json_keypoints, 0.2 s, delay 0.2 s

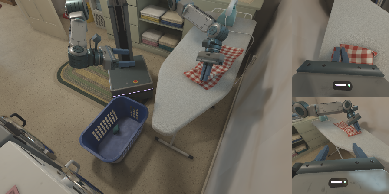R 771 -31 1022, -14 94 -30, 99 15 1, 79. L 890 295 918, 53 -38 -76, -81 -48 -33, 6. Camera 1361 -78 1469, -61 12 -78, 23 97 -4
{"right": {"points": [787.1, -143.9, 1059.0, 721.9, -38.0, 1022.2, 819.5, -23.6, 1022.7]}, "left": {"points": [826.4, 340.7, 1009.2, 879.7, 289.1, 913.9, 900.6, 301.7, 922.4]}}

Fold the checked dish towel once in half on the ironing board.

{"right": {"points": [786.8, -143.8, 1059.2, 721.6, -37.9, 1022.4, 819.2, -23.5, 1023.0]}, "left": {"points": [835.7, 340.7, 996.5, 894.0, 294.3, 901.7, 912.8, 306.5, 910.3]}}
